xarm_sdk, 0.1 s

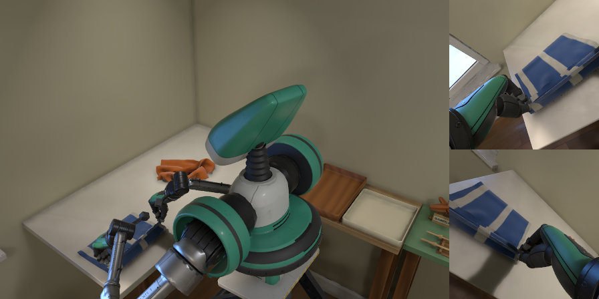R 465 -15 81, 0 -1 -100, 100 9 -1, 0, tips 15 38 125, 20 49 125, 4 48 126, -13 47 122, -28 49 110. L 455 215 72, 0 0 -100, -100 3 0, 0, tips 15 -36 126, 21 -50 125, 3 -52 126, -13 -47 122, -28 -49 109. Base. Camera -427 751 1072, 52 -68 -51, -80 -61 0
right.set_servo_cartesian([464.7, -15.1, 80.6, -179.7, 0.4, 94.9])
right.set_gripper_position(0)
right.move_thumb(15.1, 38.5, 125.1)
right.move_index(20.4, 49.4, 125.2)
right.move_middle(4.0, 48.1, 126.2)
right.move_ring(-12.8, 47.1, 121.7)
right.move_little(-27.9, 49.4, 109.5)
left.set_servo_cartesian([455.3, 214.6, 72.3, 179.9, -0.3, -91.7])
left.set_gripper_position(0)
left.move_thumb(15.0, -36.4, 126.1)
left.move_index(20.6, -49.7, 125.3)
left.move_middle(3.5, -51.5, 125.5)
left.move_ring(-12.7, -46.9, 121.6)
left.move_little(-28.0, -49.2, 109.0)
base.move(0.0, 0.0, 0.0)

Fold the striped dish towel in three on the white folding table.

right.set_servo_cartesian([493.6, -13.5, 89.3, -178.1, 0.2, 95.4])
right.move_thumb(16.2, 54.8, 119.6)
right.move_index(19.7, 40.7, 121.5)
right.move_middle(4.6, 42.6, 123.3)
right.move_ring(-12.8, 47.3, 121.7)
right.move_little(-27.8, 49.4, 109.5)
left.set_servo_cartesian([480.5, 215.3, 80.0, 177.9, -0.1, -91.2])
left.move_thumb(16.2, -57.4, 119.1)
left.move_index(20.3, -43.2, 122.3)
left.move_middle(4.0, -48.3, 124.0)
left.move_ring(-12.7, -47.0, 121.6)
left.move_little(-27.9, -49.2, 109.0)
base.move(0.0, -0.1, 0.0)
